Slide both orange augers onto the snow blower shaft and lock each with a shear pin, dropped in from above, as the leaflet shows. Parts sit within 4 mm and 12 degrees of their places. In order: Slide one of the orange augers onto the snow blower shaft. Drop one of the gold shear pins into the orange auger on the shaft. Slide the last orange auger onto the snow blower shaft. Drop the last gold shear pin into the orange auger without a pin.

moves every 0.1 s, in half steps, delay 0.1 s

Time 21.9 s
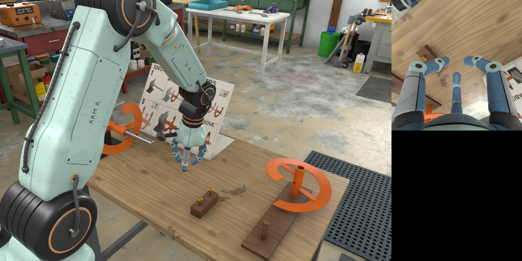C530 R501639442490599509511492599034t500475647i522513646m478513647e471517384

R562524469490490488500
R556528472495494493500
R547534478
R528530487498500498500
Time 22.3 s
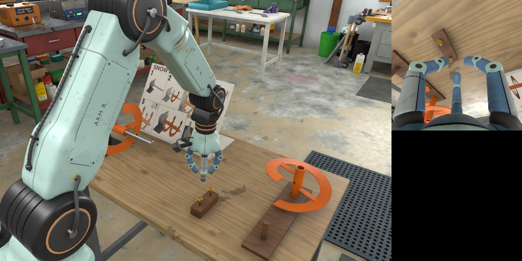C530 R514644436499600501503499600034t500475647i522513646m478513647e476520387

R513524494
R502512498
hold
hold
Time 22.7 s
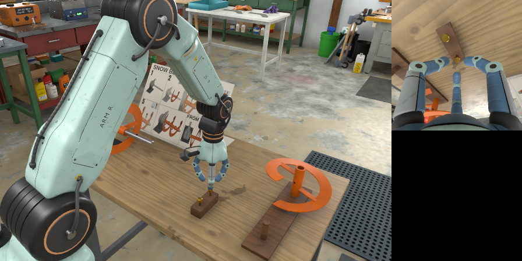C530 R518649434499600500503500600034t500475647i522513646m478513647e479523389

hold
hold
R500514502
R503528504500500498500
